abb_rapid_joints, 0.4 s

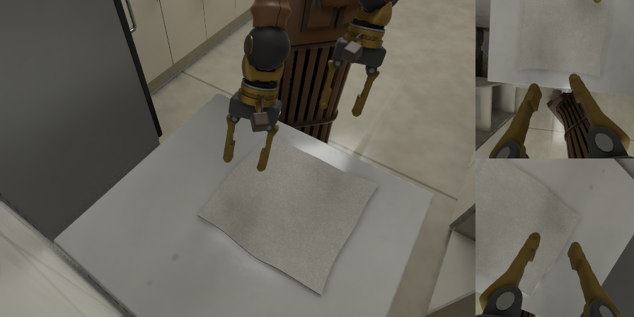R joints 136 -3 -10 102 -12 -13 33, 542 -326 113, 33 -23 -92, -44 -90 7, 51. L joints 129 -10 50 93 -67 -35 64, 468 -113 150, 33 -23 -92, -43 -90 7, 51. Torso joints 411. Camera 910 -393 595, -61 9 -79, 16 99 -2
T_ROB_R: MoveAbsJ [135.7,-3.3,-9.9,102.1,-12.0,-13.5,33.2], vmax, fine, tool0;
T_ROB_R: g_MoveTo 51.2;
T_ROB_L: MoveAbsJ [129.0,-9.6,50.0,92.7,-66.9,-35.2,63.6], vmax, fine, tool0;
T_ROB_L: g_MoveTo 51.0;
Set_torso [411.2];

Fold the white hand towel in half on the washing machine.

T_ROB_R: MoveAbsJ [129.7,-7.2,-10.0,94.4,-21.9,-13.6,52.7], vmax, fine, tool0;
T_ROB_R: g_MoveTo 50.7;
T_ROB_L: MoveAbsJ [129.1,-12.2,45.5,94.5,-74.9,-26.0,67.3], vmax, fine, tool0;
